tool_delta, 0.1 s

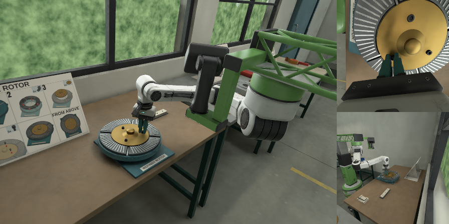R -41 615 902, 0 100 0, -98 0 18, 11. Base. Camera 700, 6 49 87, 99 -13 0

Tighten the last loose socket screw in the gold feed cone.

R500500501500500555496 B500500500
